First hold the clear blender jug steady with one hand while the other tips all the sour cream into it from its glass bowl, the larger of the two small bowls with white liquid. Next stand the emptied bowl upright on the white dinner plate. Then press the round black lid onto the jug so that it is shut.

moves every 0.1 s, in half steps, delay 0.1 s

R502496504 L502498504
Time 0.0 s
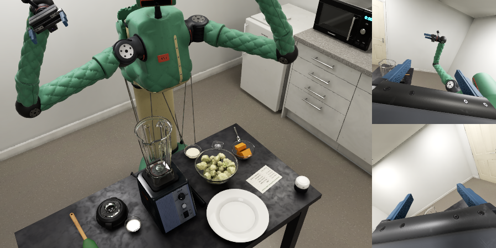C541 R384621508540507409413533464110e309730553 L521619599408507462461494592110e629723643

R506500505 L500504502
R512504505500502502500 L498512500502498498500
R524514504502504502500 L496530496504494496500
R538522505506506505500 L495548490509490493500
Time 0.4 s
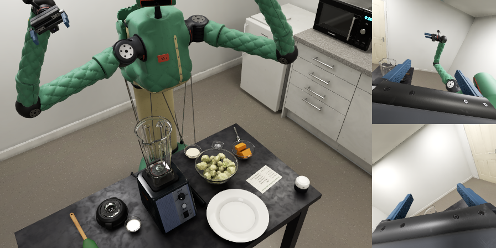C541 R386623507539508408412533466110e309730553 L521622597409509460459493591110e630724644

R554534505507506507500 L492570481513486491500
R566544504507508509500 L490586477515484487500
R572550500507510509500 L486598473515482485500
R579554497509512509500 L487606467517480485500
